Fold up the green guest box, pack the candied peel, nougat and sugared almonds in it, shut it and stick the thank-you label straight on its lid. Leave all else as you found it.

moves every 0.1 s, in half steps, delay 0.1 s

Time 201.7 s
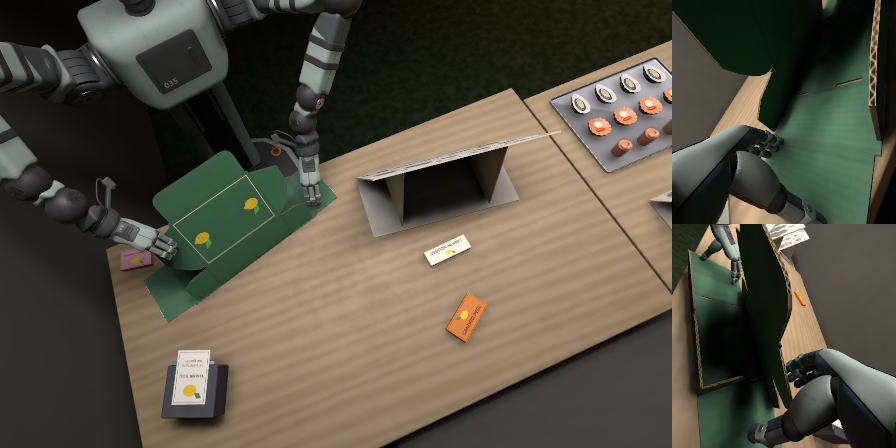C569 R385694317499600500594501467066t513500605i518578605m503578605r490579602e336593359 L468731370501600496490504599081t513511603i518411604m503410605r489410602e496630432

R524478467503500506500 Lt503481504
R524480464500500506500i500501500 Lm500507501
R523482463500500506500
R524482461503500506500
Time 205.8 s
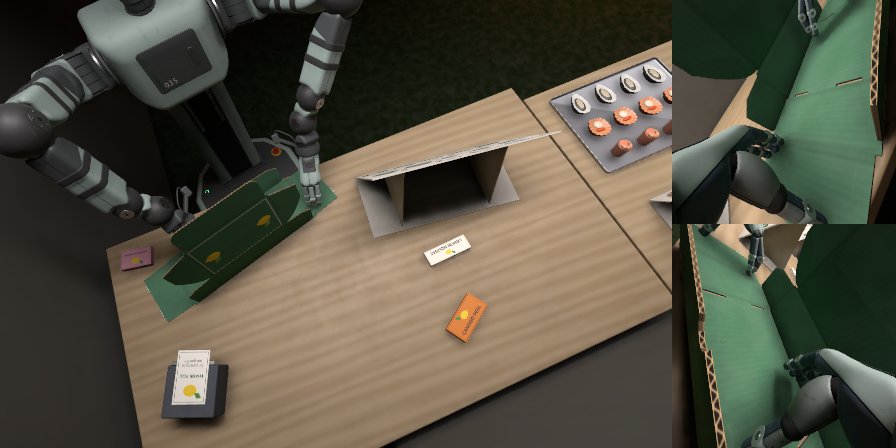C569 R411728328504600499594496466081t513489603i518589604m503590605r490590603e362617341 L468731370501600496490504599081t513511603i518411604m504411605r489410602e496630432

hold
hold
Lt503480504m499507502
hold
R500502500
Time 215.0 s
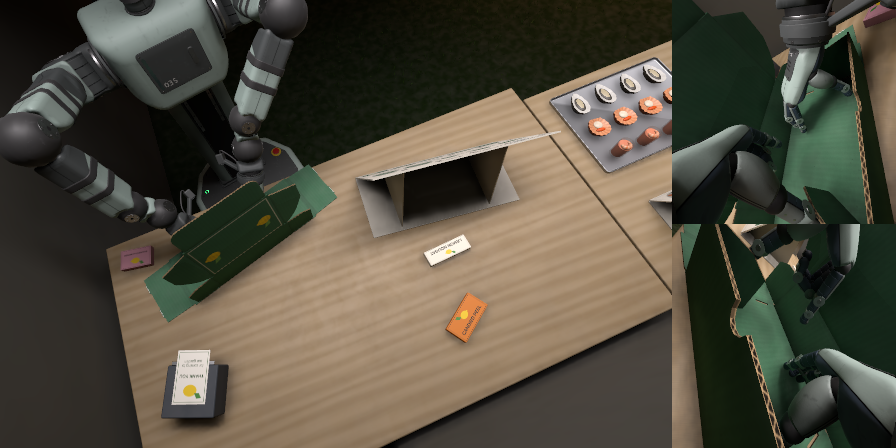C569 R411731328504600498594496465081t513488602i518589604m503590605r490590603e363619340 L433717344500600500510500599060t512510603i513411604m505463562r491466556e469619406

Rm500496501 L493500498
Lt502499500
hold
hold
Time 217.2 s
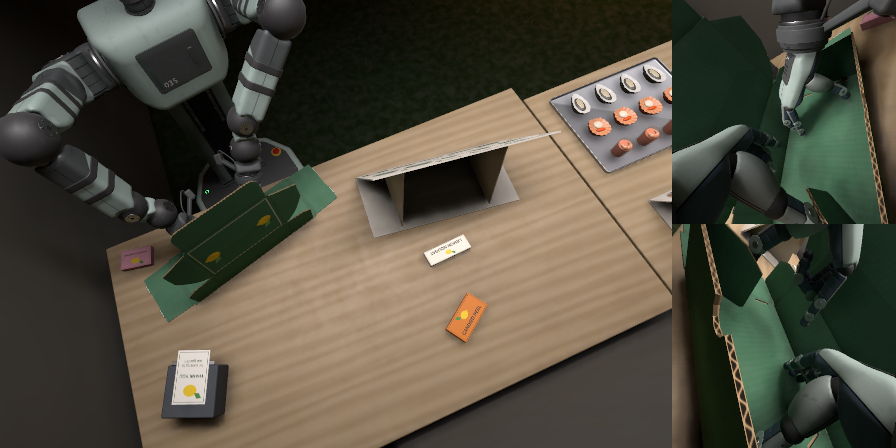C569 R411731328504600499594496465081t513488602i518589604m504590605r490590603e363619340 L433717344500600500511500599056t515506603i513411604m505463562r491466556e468619406

L553502530496502504500
L554502535493504507500t498504500
L555504539490506510500t498505500
L555506542490508510500
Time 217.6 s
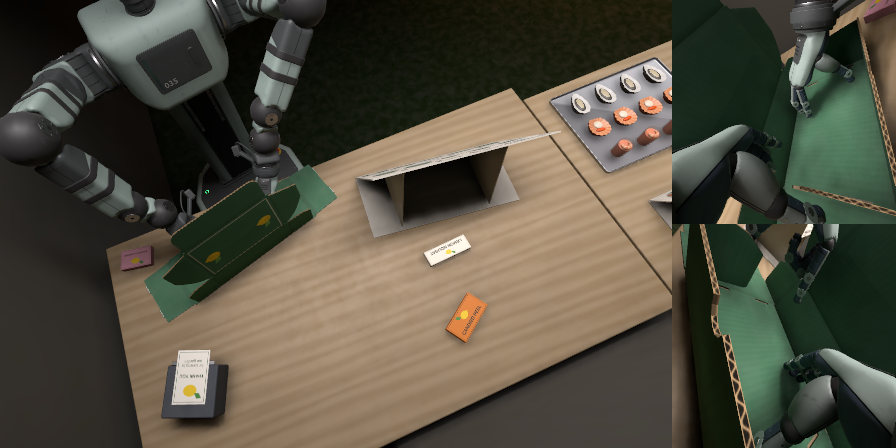C569 R411731328504600498594496465081t513488602i518589604m504590605r490590603e363619340 L443717350497600497512503599056t514506603i513411604m505463562r491466556e479619415

L554508540491508511500
Rm500496501 L554510540491508511500
L555510536491508514500e557538576
L555510533492508515500
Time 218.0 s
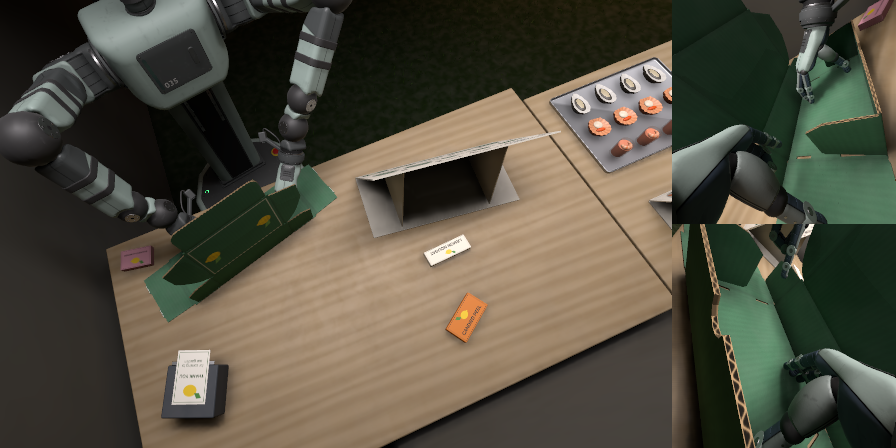C569 R411731328504600498594496465081t513488602i518589604m503590605r490590603e363619340 L453718357490599491516511598061t513511603i513411604m505463562r491466556e492624429

L558512533494508517500
L558510533492508518500
L557510529492508515500
L553510519494506514500
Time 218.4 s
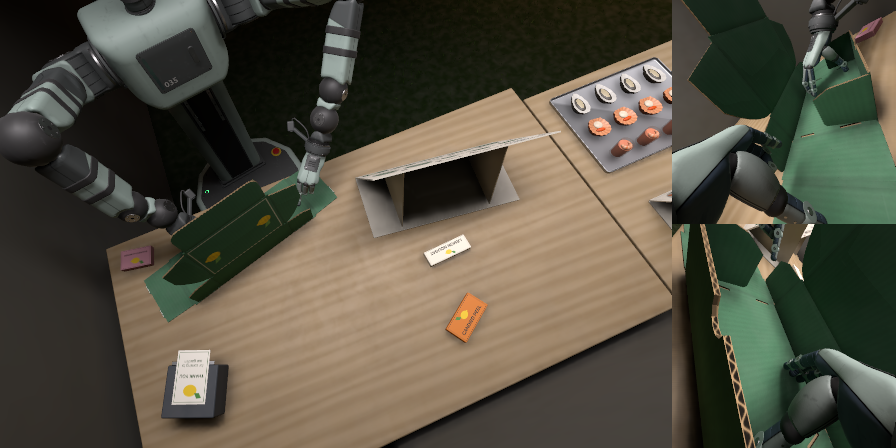C569 R411731328504600498594496465081t512488602i518589604m503590605r490590603e363619340 L466721365476596485520520596061t513511603i513411604m505463562r491466556e501632444

L548510502495504510500
L543510476497502506500
L531508457
L508504449
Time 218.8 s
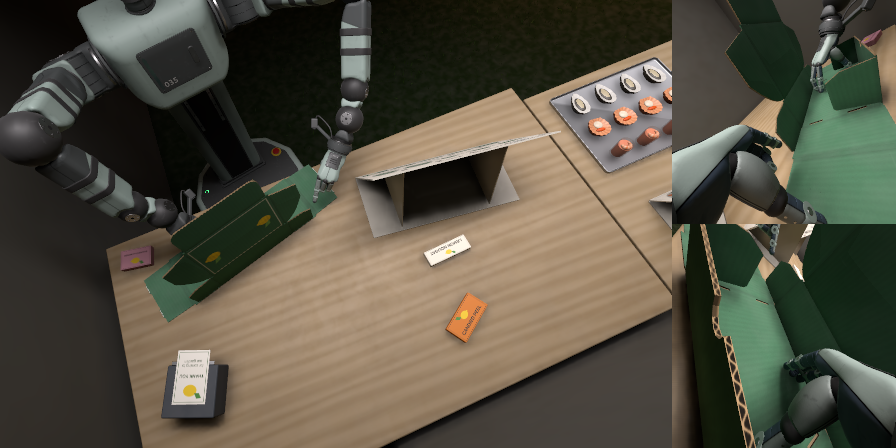C569 R411731328503600498594496465081t512488602i518589604m503590605r490590603e363619340 L476723367469593483522525594061t513511603i513411604m505463562r491466556e503637448

L488504454
L477502464
L478502477
L486500488
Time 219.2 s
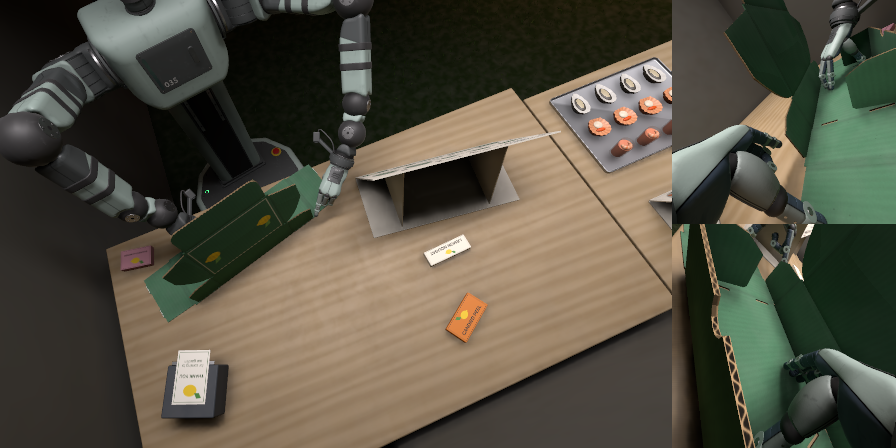C569 R411731328504600498594496465081t512488602i518589604m503589605r490590603e363619340 L476724356468593483522525594061t513511603i513411604m505463562r491466556e501639440

hold
Rt500506502m501497501
hold
Rt500506501
hold
L496500501
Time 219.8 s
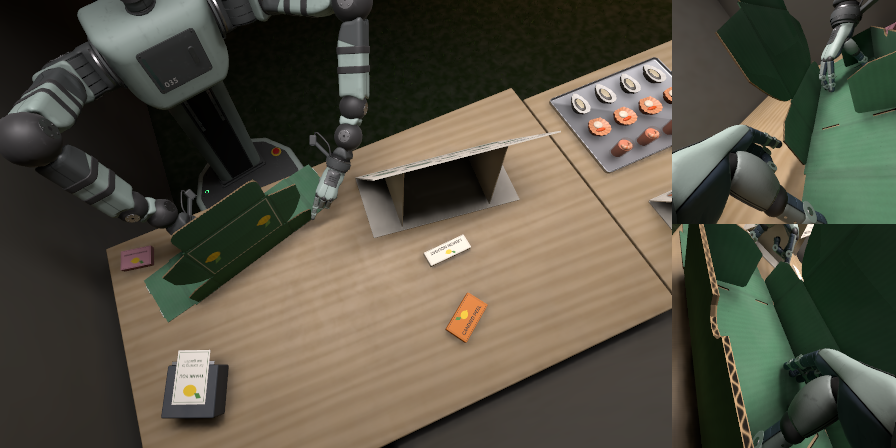C569 R412731328504600498594496465081t512487602i518589604m503589605r490590603e363619340 L475724355468593482522525594061t513511603i513411604m505463562r491466556e501639438

L493500504
L488500508
L483502514500500497500
Rt500506502m500497501 L478502518499502496500
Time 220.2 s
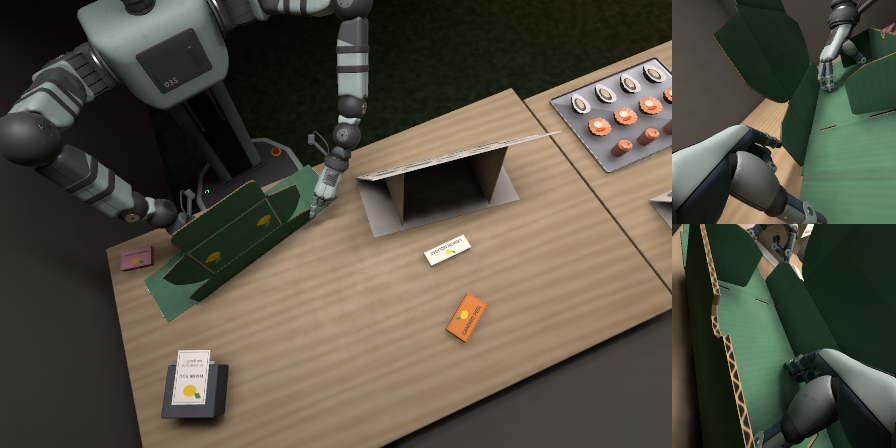C569 R411731328504600498594496465081t513488602i518589604m504590605r490590603e363619340 L473724356469593482522525594061t513511603i513411604m505463562r491466556e501639439

L477502519499502496500
L477502519499502493500e501498510
Rt500507502 L474500516499504490500
Rt500507501m501499500 L471498513498506489500
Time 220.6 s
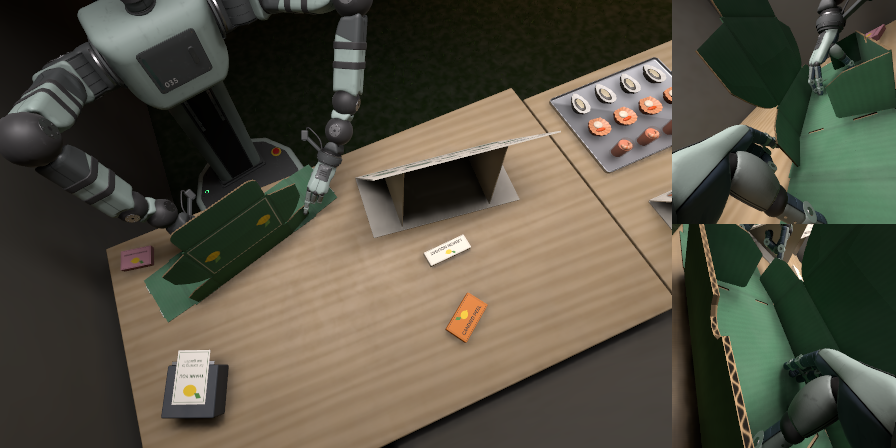C569 R412731328504600498594495465081t512487602i518589604m503588606r490590603e363619340 L469724360472594482524525594061t513511603i512411604m505463562r491466556e501638440

L468496510496506484500i501500500
R496514501 L466498507498508483500i503500500
Rm500499501 L465498503499508482500
R496514501 L460498499499510482500i506499500
